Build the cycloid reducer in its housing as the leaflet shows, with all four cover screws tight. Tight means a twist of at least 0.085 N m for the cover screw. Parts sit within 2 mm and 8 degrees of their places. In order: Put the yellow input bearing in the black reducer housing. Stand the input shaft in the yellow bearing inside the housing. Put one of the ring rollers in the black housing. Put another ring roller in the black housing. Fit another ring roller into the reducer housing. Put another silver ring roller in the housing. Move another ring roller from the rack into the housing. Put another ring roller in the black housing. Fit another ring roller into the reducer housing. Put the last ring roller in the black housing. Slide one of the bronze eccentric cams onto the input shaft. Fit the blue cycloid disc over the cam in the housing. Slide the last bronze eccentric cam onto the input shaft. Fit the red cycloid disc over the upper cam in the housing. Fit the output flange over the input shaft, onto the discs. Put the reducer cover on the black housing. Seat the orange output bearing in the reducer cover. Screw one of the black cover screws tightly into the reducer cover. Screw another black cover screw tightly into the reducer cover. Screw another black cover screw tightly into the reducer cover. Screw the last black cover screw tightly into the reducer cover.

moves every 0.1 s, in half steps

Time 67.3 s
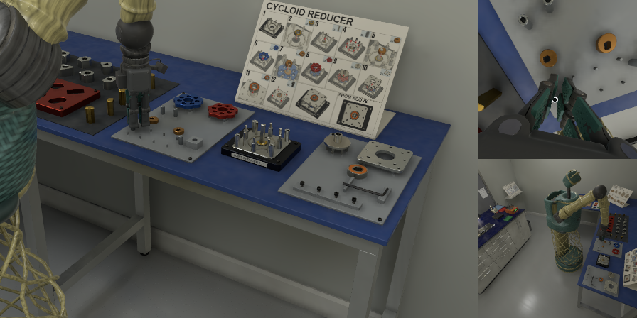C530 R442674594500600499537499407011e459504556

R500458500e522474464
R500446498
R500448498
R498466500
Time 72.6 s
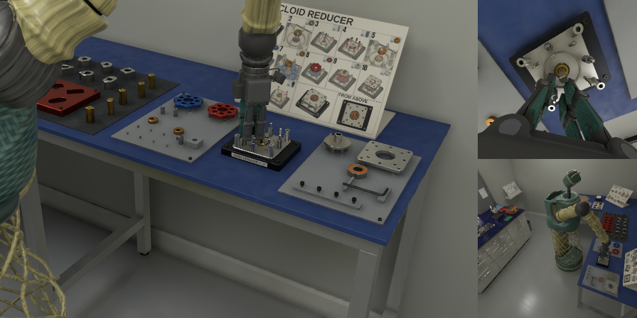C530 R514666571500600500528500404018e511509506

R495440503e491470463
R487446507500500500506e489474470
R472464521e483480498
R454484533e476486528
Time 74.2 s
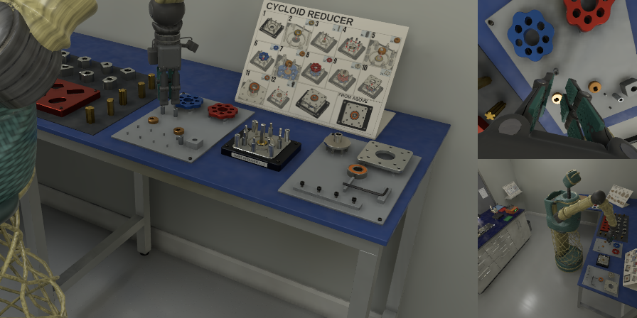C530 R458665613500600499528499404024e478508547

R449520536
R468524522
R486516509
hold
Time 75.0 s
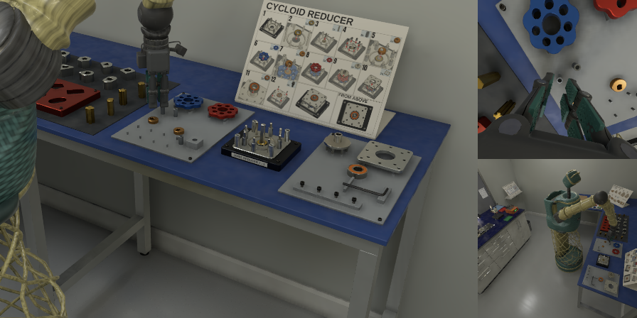C530 R452671617500600500529500404024e472512554

R498522500
R500514500
R500508500
R500506500
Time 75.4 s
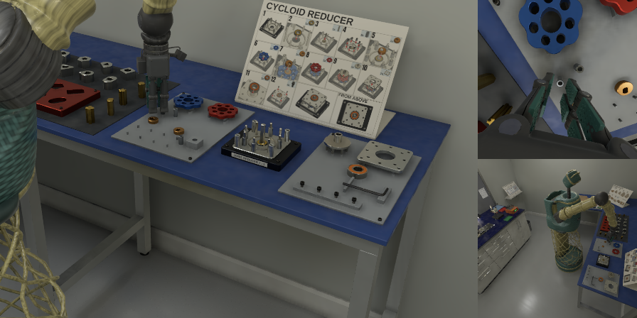C530 R452674617500600500529500404024e472514557

hold
hold
R500500500500500500476
hold
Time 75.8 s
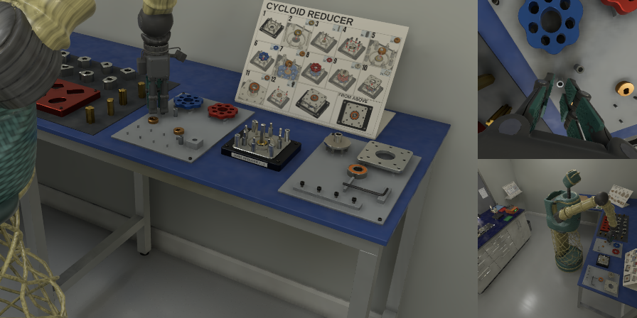C530 R452674617500600500529500404014e472514557

hold
hold
hold
hold
R500478500e509490486
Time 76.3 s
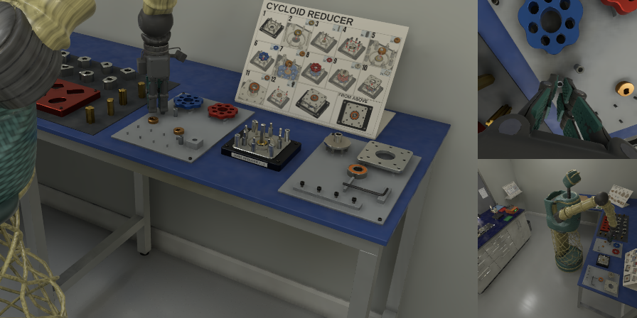C530 R452674617500600500529500404011e472515557

R500458500e511476475
R500446502e509470469
R498450500e508472472
R499468502
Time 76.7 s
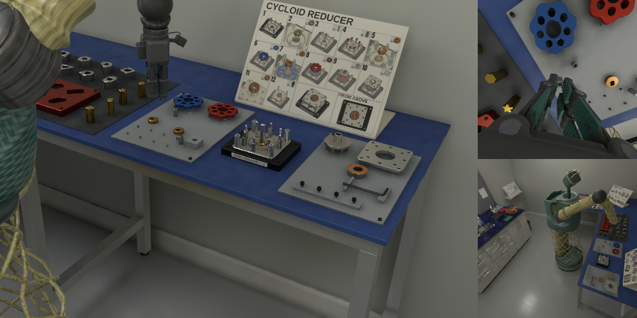C530 R452663618500600500529500404011e473508551

R500490500
hold
hold
R520496487
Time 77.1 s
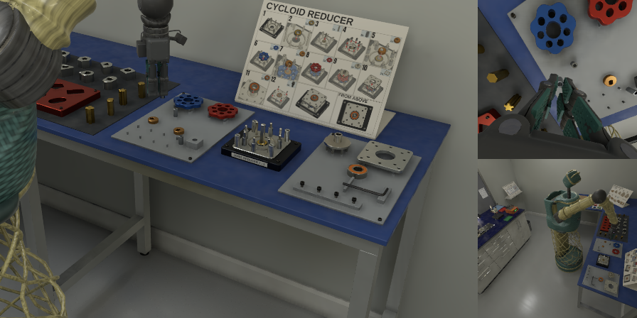C530 R452663617500600500529500404011e474508550

R543494474
R566490464e545492457
R579488459e555494446
R584488456e557494444
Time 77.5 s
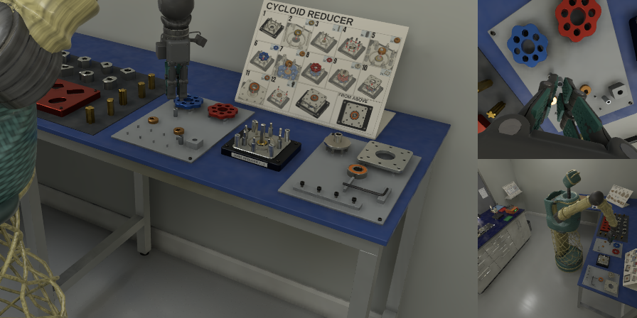C530 R468660609500600500529500404011e483506541

R584490454e552494443
R585490451e550494441
R585488450e549496437
R587486451e546496434
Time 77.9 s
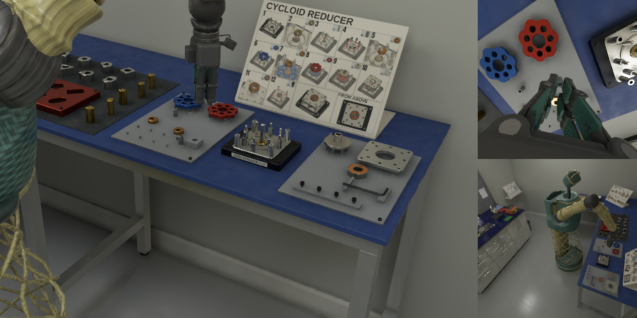C530 R487658599499600500529500404011e495505528

R587486451e546500432
R586488453e544502434
R588490453e544504434
R587488451e541506431
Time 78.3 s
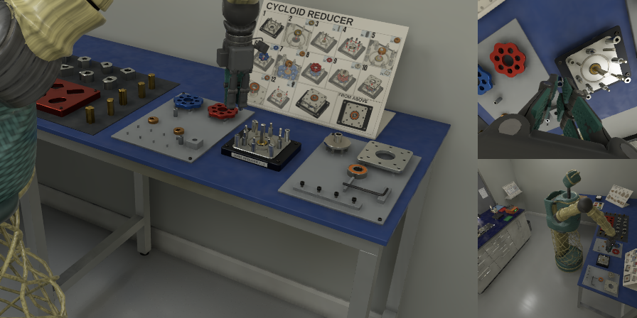C530 R506656588499600500529500404011e506506512

R586486453e536508432
R584486454e532508435
R576492458e530510442
R564504465e525514459
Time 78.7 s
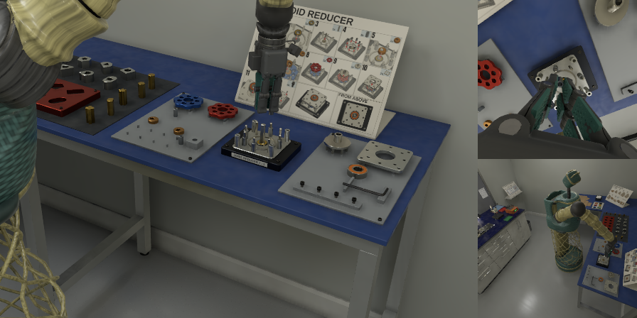C530 R524653578499600500529500404011e514508497

R544516476e518516481
R524528486e513516501
R507534496e508518515
R500522502e503512514
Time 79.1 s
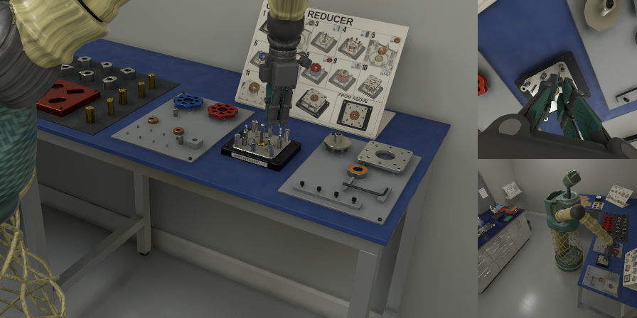C530 R529660576500600500529500404011e517512496

hold
hold
R498500499
hold
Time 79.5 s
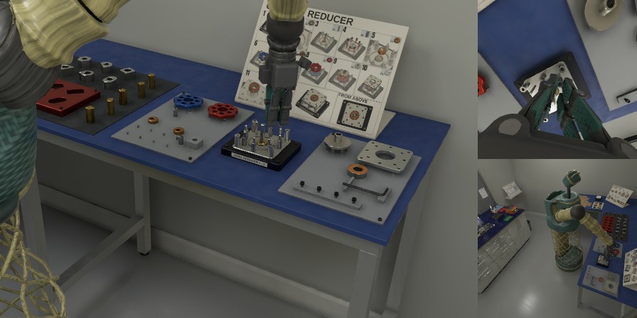C530 R529660576500600500529500404011e517512496

R498502500
R498504500
R498508499
R500510498
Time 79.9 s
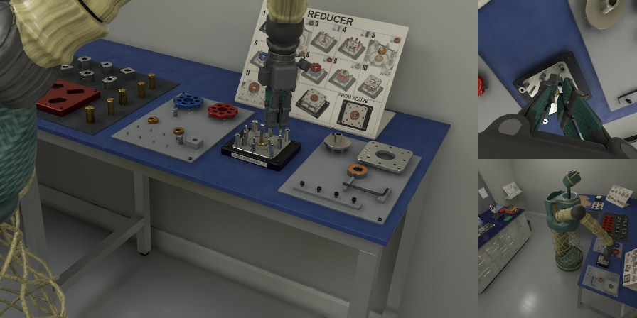C530 R528661576500600500529500404011e517513497

R500506500
hold
hold
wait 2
R500512500
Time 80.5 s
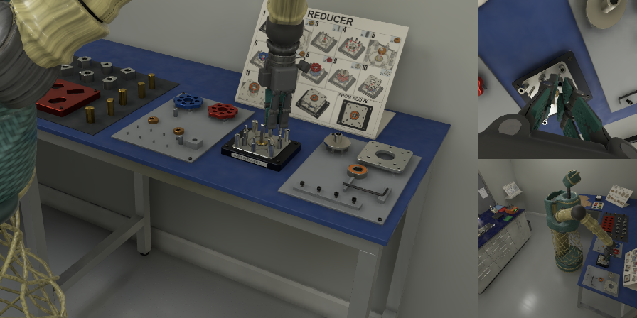C530 R528662576500600500529500404011e518513497

R498526499
R498532499
R498530499
R498522499e507514511
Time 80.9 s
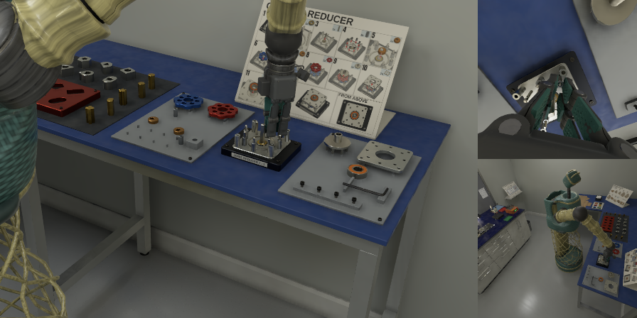C530 R528668576500600500529500404011e518516501

R498512499500502500514e505510503
R498504499500502500507
hold
hold
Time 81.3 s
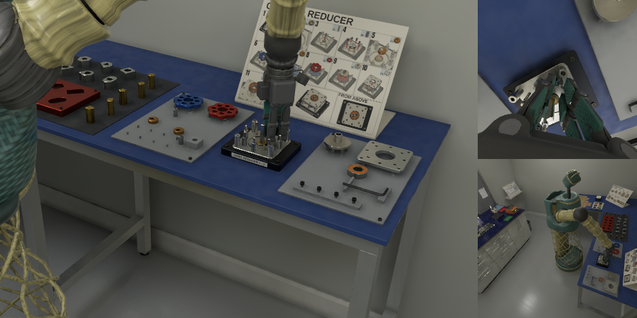C530 R528670575500600500528500404018e519517502

hold
hold
R500476500
R499450502500498500500
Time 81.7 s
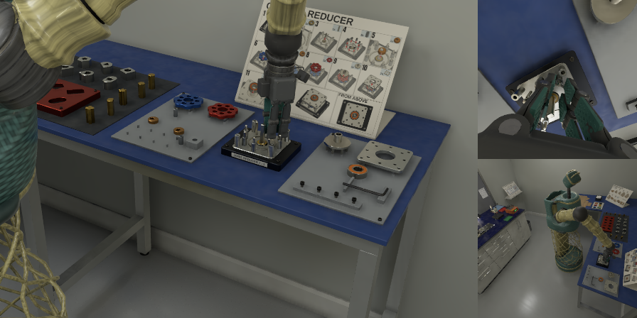C530 R528666575500600500529500404018e518516501

R495440503500496500500e491472471
R489448507498492500506e494478475
R473464517498486500500e492484494
R451482528500480500500e487490515
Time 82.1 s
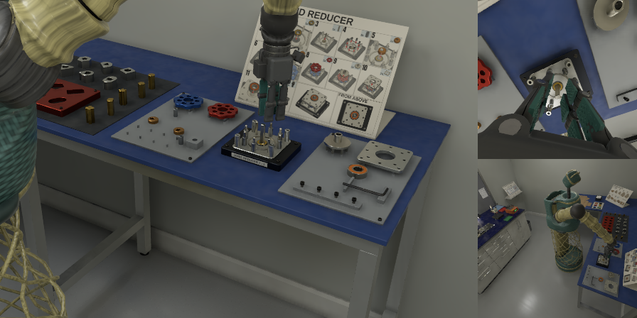C530 R524656578500600500537500407024e516511496

R429498541500476500500e482494539
R417508550500474500500e478500556
R414514553500474500500e476502563
R415516550500476500500e476506563
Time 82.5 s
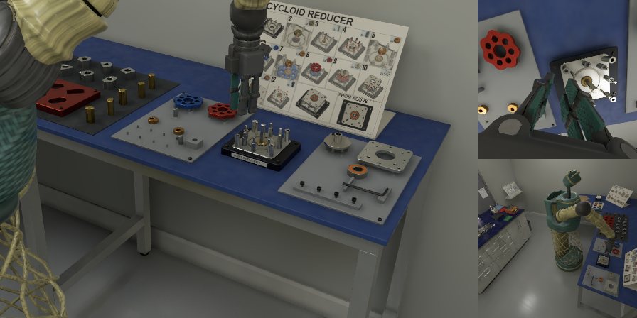C530 R509658587501600500552499414024e511510507

R413514549500476502500e476506563
R412512547500476502500e473506562
R412514547500476500500e469508563
R408516548500476500500e468512565
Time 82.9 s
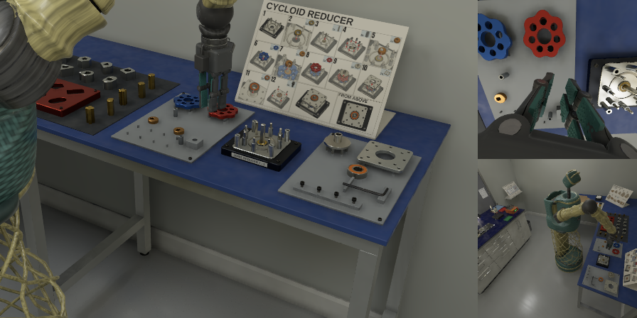C530 R489661597500600499567499425024e505511522

R413516549502476500500e467514563
R417516548502476501500
R418518544500474502500
R427518540500474500500
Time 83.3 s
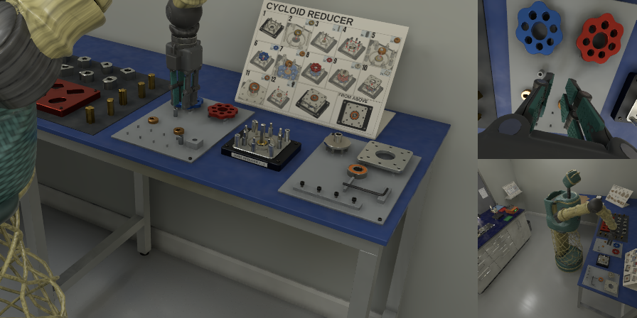C530 R468665609500600499581499442024e497515536

R447522529500476500500e485524540
R467524518500478502500
R488516509500486502500
R497506503
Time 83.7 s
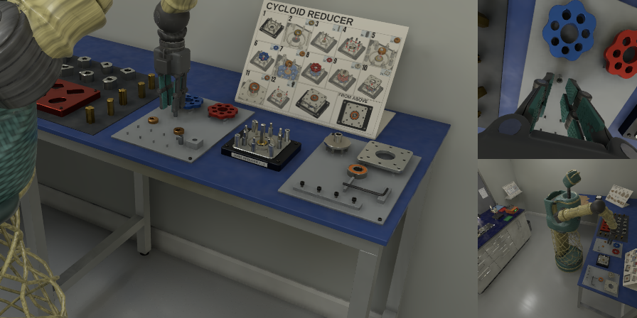C530 R462670612500600499588500453024e495519543

R498500500502500500500
hold
hold
R501510498
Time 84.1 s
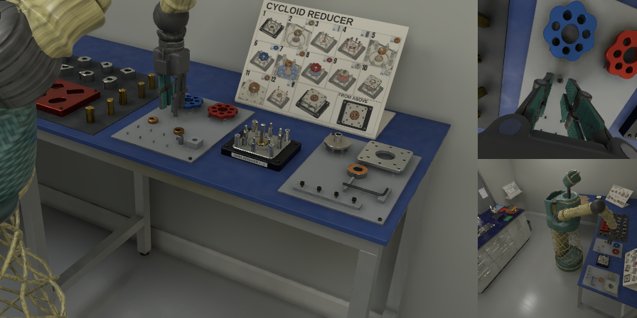C530 R462670612500600500588500453024e494519543

R500520498
R498520500
R500514500
R501510498
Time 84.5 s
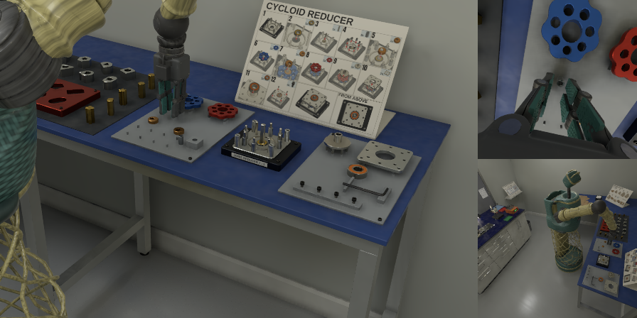C530 R462674612500600500588500453024e494521545

R501506498
R500502500
R500502500500500500476
R500500500
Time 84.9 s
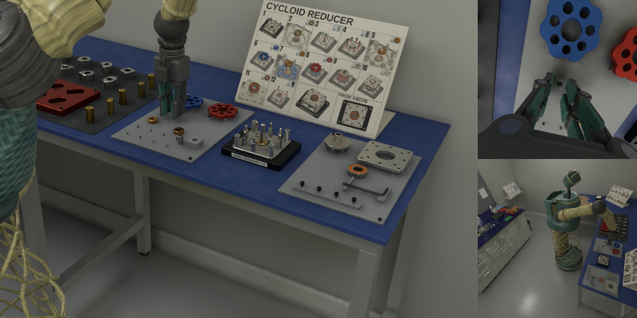C530 R462674612500600500588500453024e494522545

hold
hold
R498500500
hold
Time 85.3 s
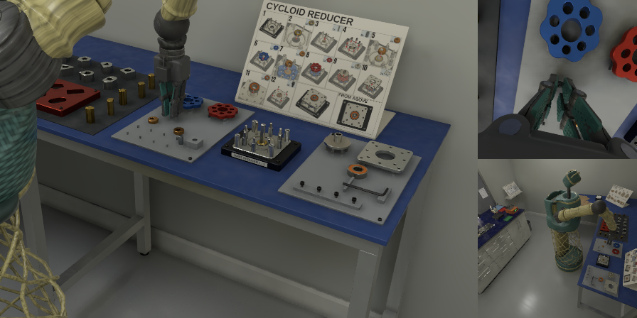C530 R462674612500600500588500453011e494522545

hold
hold
R500480498
R498460499e507480476
R498446499
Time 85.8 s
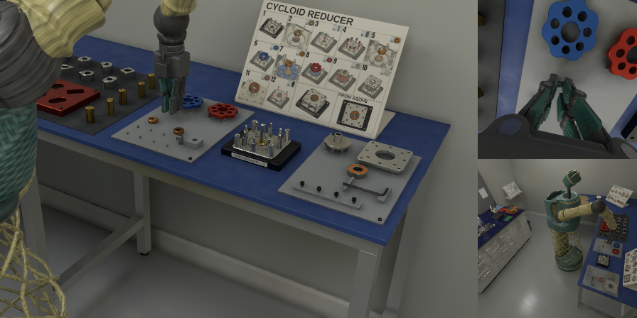C530 R462670612500600500588500453011e494519543

R500446500
R500468502
R500490502
hold
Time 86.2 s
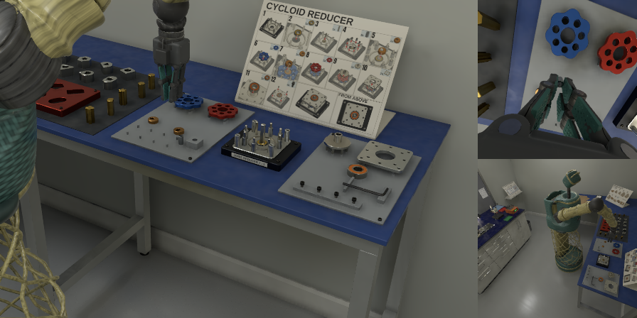C530 R462663612500600500588500453011e494515539

R500500500
R503500497500498500500
R520496489500488500500
R542492478500478500500e542508459
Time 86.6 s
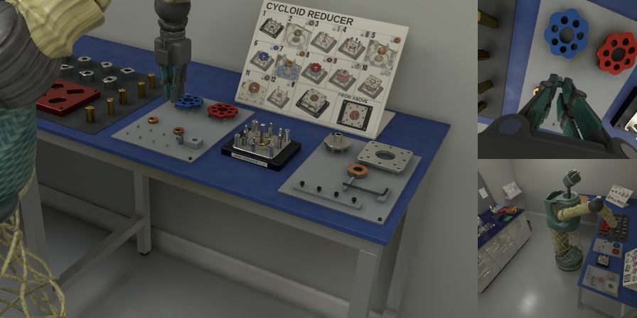C530 R463663612500600500589500454011e496515537

R564486467500472500500e556508440
R576484458500470500500e559508427
R582482456500472500500e558508421
R584484456500472500500e555510419
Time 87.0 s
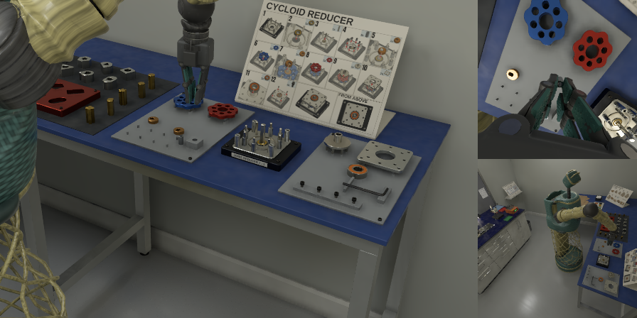C530 R480659603500600500597500477011e509517522

R583484452498472499500e551510418
R583484450500472498500
R585482451500472500500
R585482451500470500500e541516412
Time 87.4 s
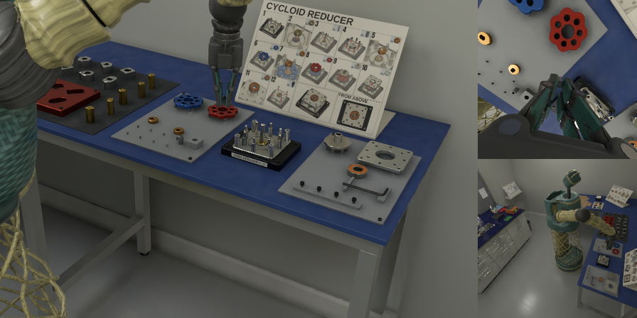C530 R499656592500600500600500498011e520520503

R584486454500472498500e537520420
R578488457500472498500e530518427
R560498466498472499500e523520448
R542512476498472499500
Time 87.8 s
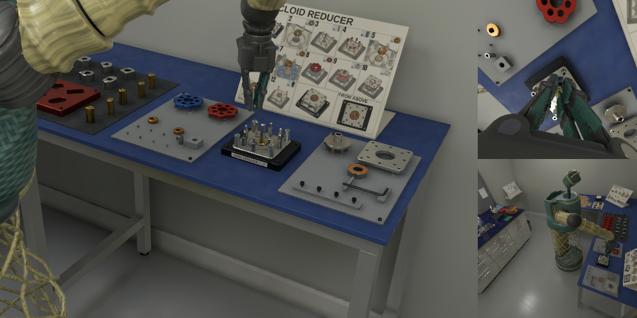C530 R515654583500600500598500520011e527524487

R522528487500482498500
R509534494500492500500
R500524498
hold
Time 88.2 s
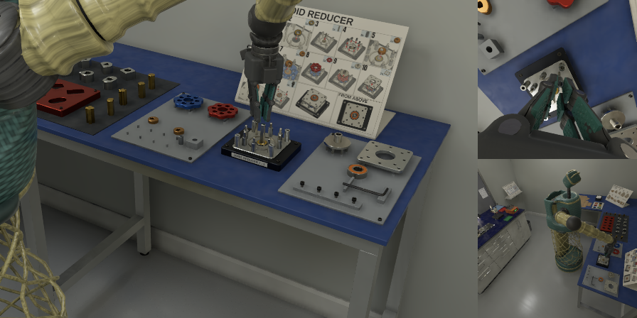C530 R518659580500600500596500529011e529528486

hold
hold
R500500500
hold
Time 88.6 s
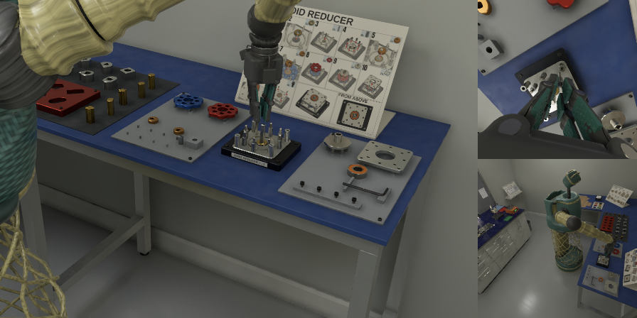C530 R518659580500600500596500529011e529528486

hold
R499502502
R499506502
R498510500
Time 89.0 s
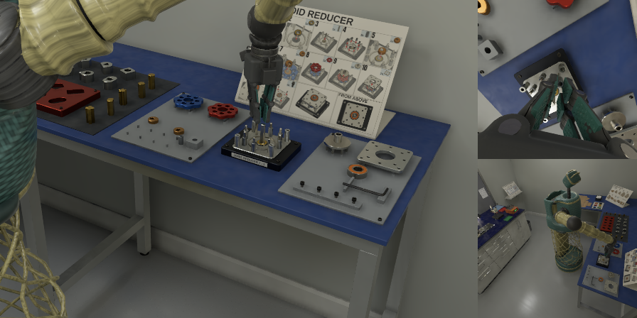C530 R518661581500600500596500529011e529528487

R500510500
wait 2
R500500500
hold
R500508500
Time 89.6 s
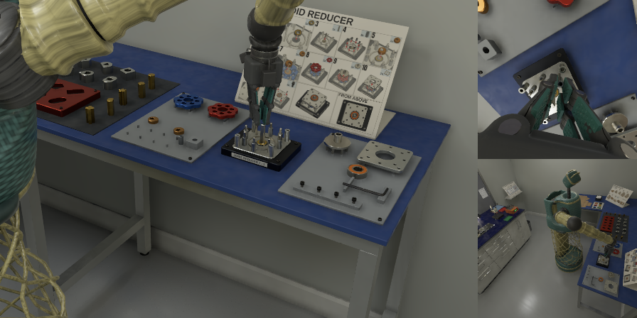C530 R518662581500600500596500529011e529529488

R499520502
R499530502e505516513
R499532502e507520513
R499526502
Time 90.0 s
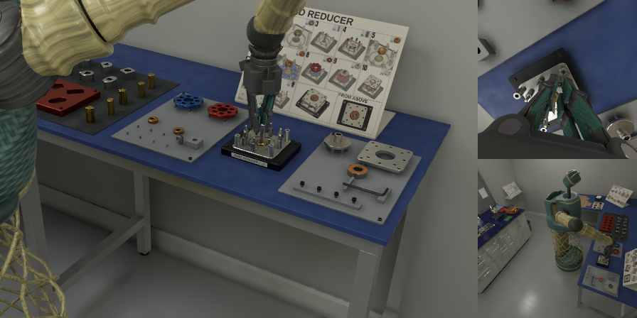C530 R518667581500600500596500529011e530532490

R499516502
R499508502500500500514
R499502502500500500507
hold
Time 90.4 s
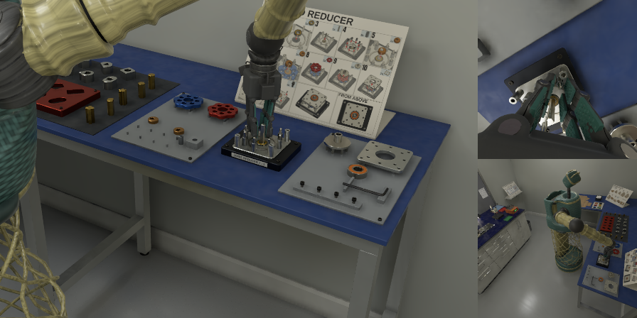C530 R518670581500600500596500529025e530533491

hold
hold
hold
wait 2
R500476502
